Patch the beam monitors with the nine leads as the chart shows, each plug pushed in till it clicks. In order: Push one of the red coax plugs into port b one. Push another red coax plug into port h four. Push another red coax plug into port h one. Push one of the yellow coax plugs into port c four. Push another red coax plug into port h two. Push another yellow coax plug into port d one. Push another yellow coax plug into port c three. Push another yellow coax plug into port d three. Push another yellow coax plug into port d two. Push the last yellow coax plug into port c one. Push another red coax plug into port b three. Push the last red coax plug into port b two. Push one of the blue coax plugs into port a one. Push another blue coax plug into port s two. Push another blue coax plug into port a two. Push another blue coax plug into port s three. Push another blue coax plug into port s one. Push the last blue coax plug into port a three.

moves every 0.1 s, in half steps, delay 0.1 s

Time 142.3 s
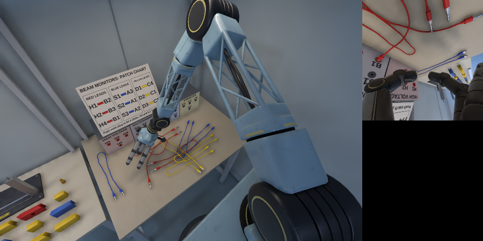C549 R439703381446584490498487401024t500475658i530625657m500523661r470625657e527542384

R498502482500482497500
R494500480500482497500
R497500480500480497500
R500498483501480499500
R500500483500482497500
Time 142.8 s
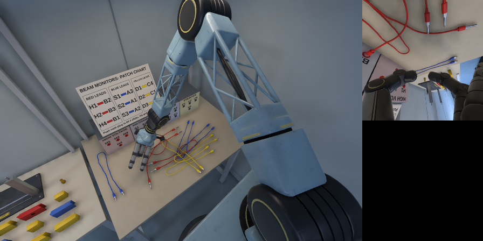C549 R439703377450585482514487402024t500475658i530625657m500523661r470625657e513537378

R498502482500482497500
R496498473501470496500
R494498460503454494500
R490498451504442493500
R488500441507430493500
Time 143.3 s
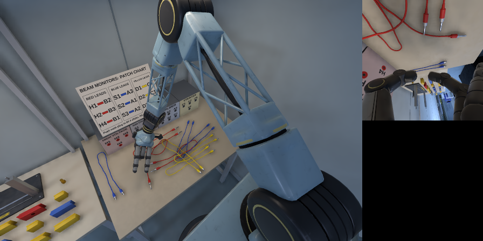C549 R438703370460586470541488409024t500475658i530625657m500523661r470625657e496534368

R488500432507422493500
R487500425508420491500
R484500419510418493500e409496418
R484500414510418496500
R485500412511422497500
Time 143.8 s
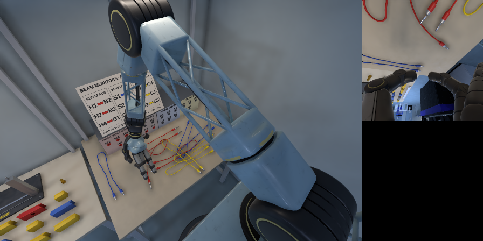C549 R435703349492591459591490460024t500475658i530625657m500523661r470625657e474533349

R488500412510430499500e420490396
R488498415507442499500e429490396
R490496431504458499500e444492411
R494496452504472499500e460492429
R498498476503486500500e476496456
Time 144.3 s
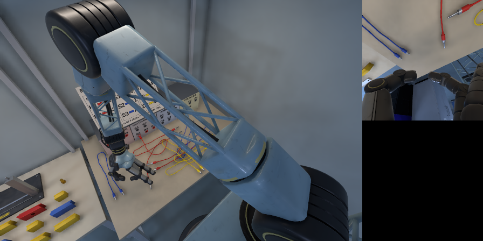C549 R433703332509593465600491502024t500475658i530625657m500523661r470625657e459531327

Re490500482
hold
hold
hold
hold
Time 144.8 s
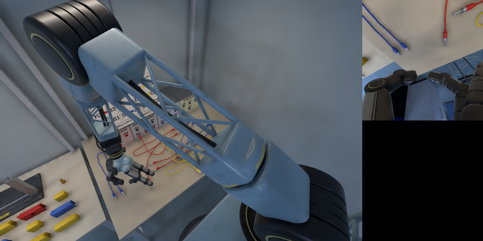C549 R433703330511593466599491506024t500475658i530625657m500523661r470625657e458531325

hold
hold
R514502508499498499500e496504499
R527504518496496499500e493510499
R548510534491492497500e492522506
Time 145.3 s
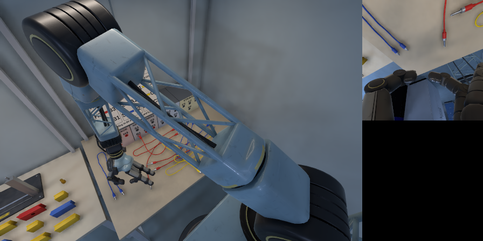C549 R436704332512593464599490508024t500475658i530625657m500523661r470625657e457531325

R561514546486488494500e489536511
R571522553482484493500e487552524
R570534552477482492500e483572531
R557552545477482492500e476594530
R544568535479482490500
